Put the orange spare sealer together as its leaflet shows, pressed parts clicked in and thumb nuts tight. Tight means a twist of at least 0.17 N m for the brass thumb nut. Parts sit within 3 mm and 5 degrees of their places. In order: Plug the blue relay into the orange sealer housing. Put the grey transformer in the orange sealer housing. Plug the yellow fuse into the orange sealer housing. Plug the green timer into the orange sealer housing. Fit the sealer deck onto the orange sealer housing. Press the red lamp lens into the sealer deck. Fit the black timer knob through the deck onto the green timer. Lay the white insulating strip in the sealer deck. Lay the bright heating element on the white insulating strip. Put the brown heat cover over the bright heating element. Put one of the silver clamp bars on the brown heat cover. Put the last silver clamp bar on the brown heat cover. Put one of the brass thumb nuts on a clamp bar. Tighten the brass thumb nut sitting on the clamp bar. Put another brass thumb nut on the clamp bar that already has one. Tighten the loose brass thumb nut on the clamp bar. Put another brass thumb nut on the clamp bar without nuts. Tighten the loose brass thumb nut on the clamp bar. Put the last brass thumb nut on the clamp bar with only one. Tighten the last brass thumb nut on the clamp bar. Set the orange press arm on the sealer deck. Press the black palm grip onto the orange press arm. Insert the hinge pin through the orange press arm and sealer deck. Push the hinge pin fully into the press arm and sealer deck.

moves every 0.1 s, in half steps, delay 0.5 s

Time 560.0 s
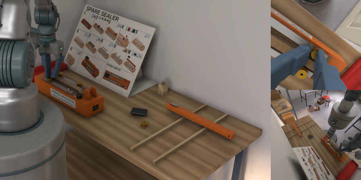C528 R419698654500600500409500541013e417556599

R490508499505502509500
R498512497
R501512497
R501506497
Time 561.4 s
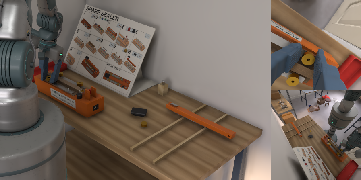C528 R415701654486599507411485543029e420556600

R499496498500500500490
hold
hold
R499496498500510500500
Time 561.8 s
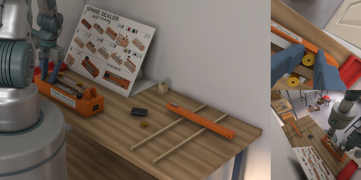C528 R415701654486599507411485543023e420556600

R500496500500520500500
R498496501500526500500
R498496501500528500500
R498496501500528500500
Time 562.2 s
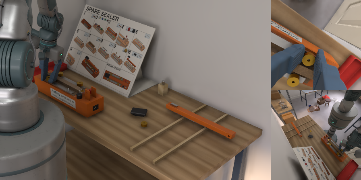C528 R415701654486599507411485542023e420556600

R498496501500528500500
R499496501500528500500
R500496500500526500500
R500496500500518500500
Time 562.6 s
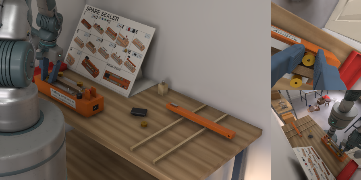C528 R415701654487599509419485556023e420556599

hold
hold
hold
hold
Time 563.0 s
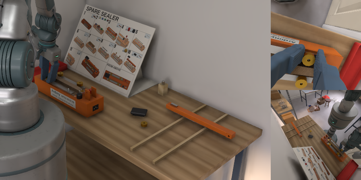C528 R415701655489599511430485570023e419555599

hold
hold
hold
hold
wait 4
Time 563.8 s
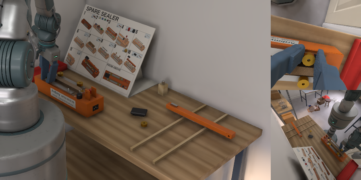C528 R415701655489599511432485572023e419555599

R498496499500508500500
R500496500500516500500
R500496500500522500500
R500496500500522500500
hold
R498498499502506501500
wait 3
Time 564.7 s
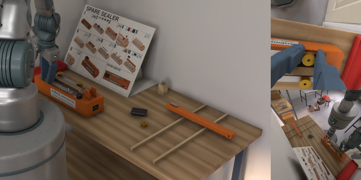C528 R415701655491599512440485579023e419555599

hold
hold
hold
hold
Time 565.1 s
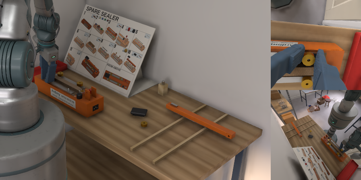C528 R415701655491599512443485581023e419555599

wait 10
R499498497500500500514
R499498497500500500504
hold
hold
hold
hold
hold
R499496497
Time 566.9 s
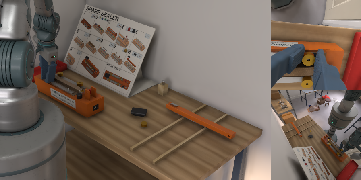C528 R415701655491599512443485581036e418555599

R498496499
R498496499500490500500
R498498496501476498500
R497498493503466499500
R499498492502464501500
R499496492500464500500
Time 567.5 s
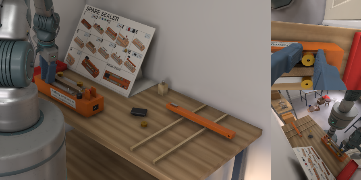C528 R415701656491599512443485581027e418555599

R500498492500464500500
R499498493500464500500
R501498492500464500497
R501496494500474500500
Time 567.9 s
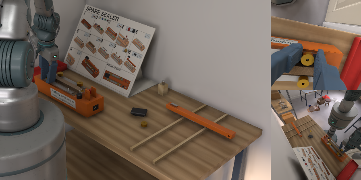C528 R414701655489599511430485569027e419555599

R501496494
R502496496
hold
R501496497500500500490
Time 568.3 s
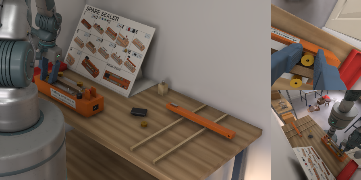C528 R414701654487599508414485549027e420556600

R501496497500500500490
R501496497500500500490
hold
hold
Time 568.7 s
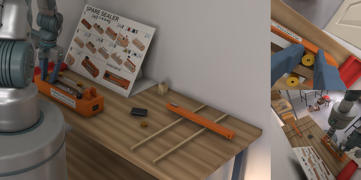C528 R415701654486599507410485542024e420556600

hold
hold
hold
R499496498500512500500
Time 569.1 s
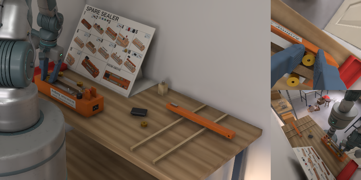C528 R415701654486599506410485542023e420556600

R500496500500524500500
R498496501500530500500
R499498503500532500500
R500498503502530499500
R500498503502530499500
R500498503500532500500
R500498503501532501500
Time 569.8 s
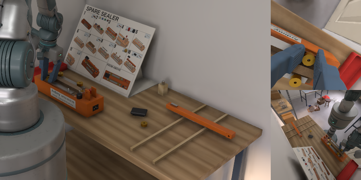C528 R415701654487599508416485551022e420556599

R499498502502520501500
R498498499500510500500
hold
hold
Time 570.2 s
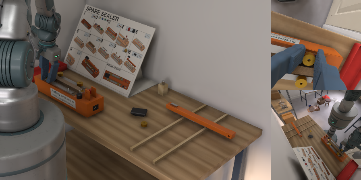C528 R415701655490599510428485568022e419555599

hold
hold
hold
hold
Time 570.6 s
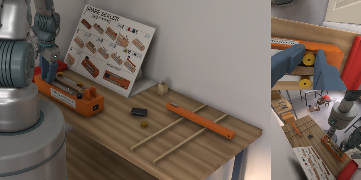C528 R415701655491599512436485576022e419555599

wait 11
R498498499500506500500
R498498499500510500500
R498498499502514501500
R498498499502514501500
hold
hold
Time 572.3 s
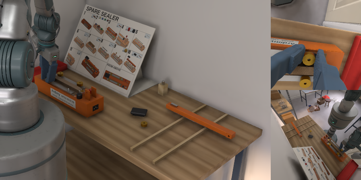C528 R415701655491599512437485576022e419555599

hold
hold
hold
hold
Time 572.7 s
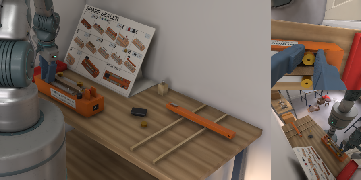C528 R415701655492599513443485581022e418555599

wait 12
R498498499499502502514
R498498499499502502504
R499498497500500500500
hold
R499498497
R499498497
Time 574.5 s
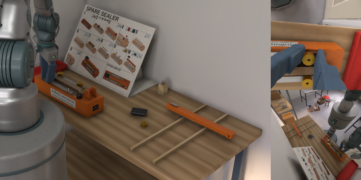C528 R415701655492599513444485581022e418555599

hold
hold
R499486497
R499474497500500500504
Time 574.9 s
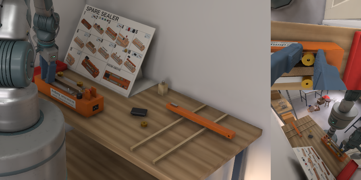C528 R415701656491599512444485581027e418555599

R499466497
R499468497
R499480497500500500497
hold
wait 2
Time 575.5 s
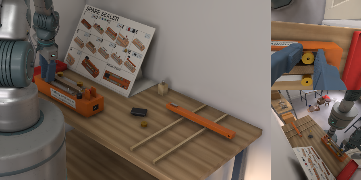C528 R415698656491599512444485581029e418553597

hold
hold
R520488489
R543480478500498500506
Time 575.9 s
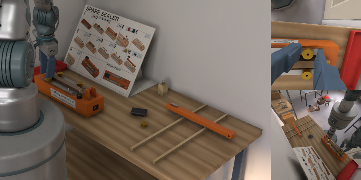C528 R415695656491599512444485581028e418551595

R569470464
R585468457500498500503
R596472452500498500500
R598480449
R596490448
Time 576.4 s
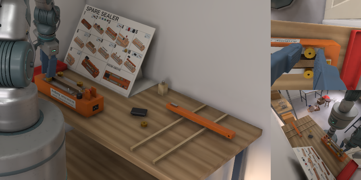C528 R419693654491599512443485581028e421550594

R596496445
R596500445
R596498445
R595498447
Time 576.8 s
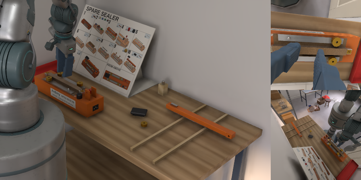C528 R435689646491599512442484580031e428546588

R596500448
R595502447
R596504445
R591512445
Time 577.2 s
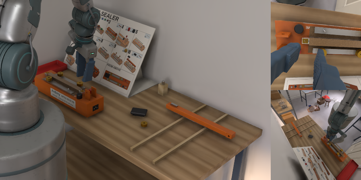C528 R457688634490599513442484580031e442543580

R589522444
R587532445
R585538444
R581542443
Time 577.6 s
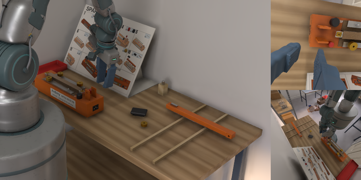C528 R477689624490599513442484580031e453544575

R575546449
R554550460
R533554476
R517552487
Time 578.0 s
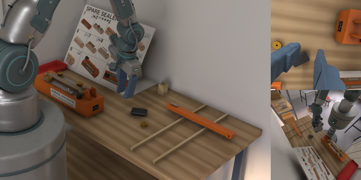C528 R495695612490599513442484580031e466549571

R510548492
R506538494
R503526495
hold
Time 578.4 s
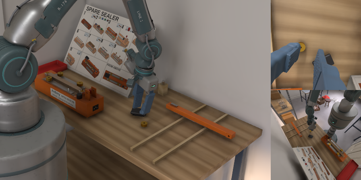C528 R507704604490599512442484580031e475555569

R498502499
hold
hold
hold
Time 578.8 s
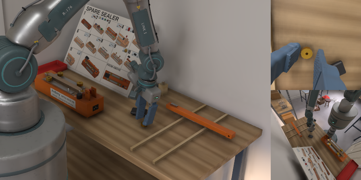C528 R510714603491599512442485580031e482564571

hold
hold
R497498501
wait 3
R498504499500498500503
R501510498500498500497
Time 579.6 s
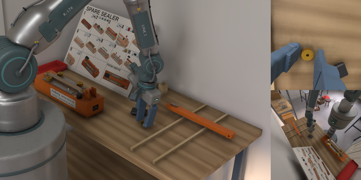C528 R510715603491599512442485580031e483564572

R501514498
R502514497
R499508497
hold
hold
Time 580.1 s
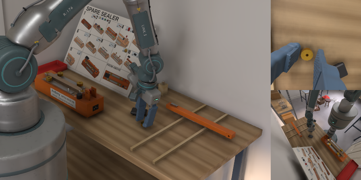C528 R509715603491599512442485580033e483565572

hold
hold
R498498499500500500495
hold
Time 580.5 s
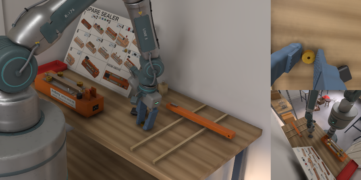C528 R510718603491599512442485580028e484567573

hold
hold
R498498499500500500492
hold
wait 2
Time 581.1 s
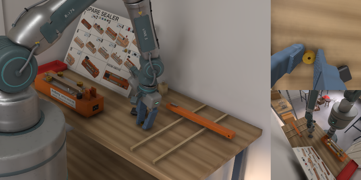C528 R510718603491599512442485580024e484567573

R498498499501500498492
hold
hold
hold
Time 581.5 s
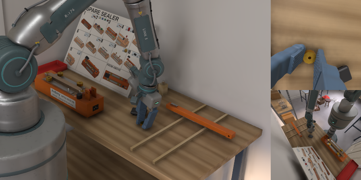C528 R510718603491599512442485580022e484567573

R491478499
R483456501500496500500
R474432505500494500500
R469422509500492500500
